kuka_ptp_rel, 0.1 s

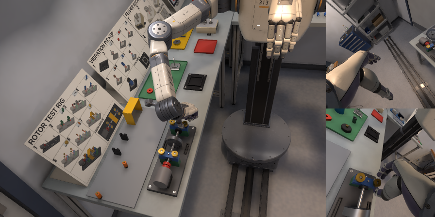R joints 87 37 -106 62 119 -103 -143, 535 -293 100, 0 1 -100, -97 23 0, 32, tips 15 23 124, 24 70 125, 6 70 125, -10 40 66, -22 39 60. L joints 107 12 -60 92 70 -115 71, 508 -6 488, 0 0 -100, -100 0 0, 96, tips 15 12 123, 21 -106 124, 4 -106 125, -13 -107 122, -28 -104 102. Torso joints 751. Base. Camera 1190 -36 948, -61 -32 -73, -30 94 -16

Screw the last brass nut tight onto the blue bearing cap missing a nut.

R: PTP_REL {A1 0.00, A2 -0.19, A3 -0.04, A4 -0.02, A5 -0.15, A6 0.03, A7 -0.09}
R: GRIP(32.9)
L: PTP_REL {A1 -0.04, A2 0.11, A3 0.03, A4 0.03, A5 0.01, A6 0.03, A7 -0.06}
